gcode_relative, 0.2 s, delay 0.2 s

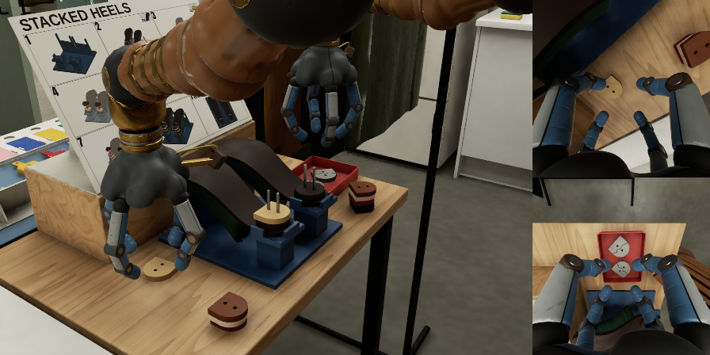R 478 -466 124, 0 0 -100, -64 77 0, 59, tips 0 -39 179, 40 0 178, 0 40 179, -39 0 178. L 564 -24 57, 0 0 -100, -100 -3 0, 80, tips 0 50 179, 50 0 179, 0 -50 179, -50 0 179. Camera 59 504 529, 45 -78 -44, -87 -49 -1

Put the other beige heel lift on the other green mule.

T2 G91 G1 X0.9 Y-1.1 Z-2.7
